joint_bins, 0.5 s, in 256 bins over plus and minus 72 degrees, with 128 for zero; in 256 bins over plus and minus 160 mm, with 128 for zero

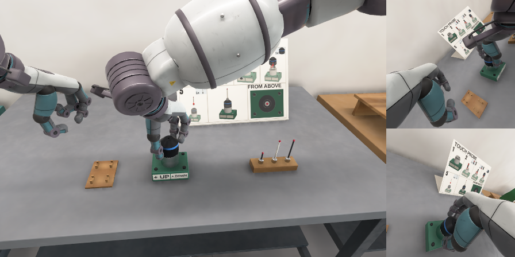R joints 122 7 -117 87 -105 92 -43, 753 56 949, -1 0 -100, 54 -84 0, 61, tips 21 18 153, 34 99 155, 9 99 154. L joints 91 49 -62 83 86 -64 -20, 839 269 1016, 0 0 -100, -68 73 0, 13, tips 24 -35 133, 26 -82 136, 9 -55 93. Torso joints 482. Camera 298 224 1343, 72 -38 -58, -46 -89 1

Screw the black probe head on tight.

135 149 120 150 97 66 54 130 128 128 128 128 128 128 128 128 128 128 128 128 128 128 128 128 28 128 128 128 128 128 128 128 128 128 127
